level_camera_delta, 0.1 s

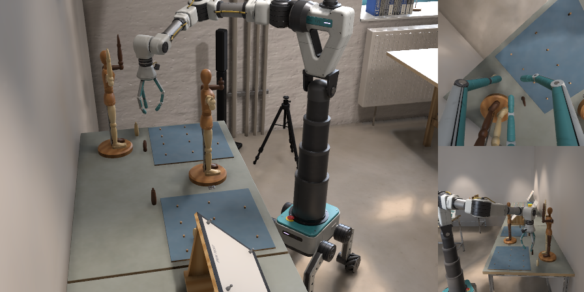R -314 915 2082, 0 100 0, 52 -1 -85, 51, tips 0 -32 199, 28 16 199, -28 16 199. Base. Camera 1050, 0 47 88, 100 0 0

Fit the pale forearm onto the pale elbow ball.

R454536515500500501501t500500500i499499500m500500500 B500500500
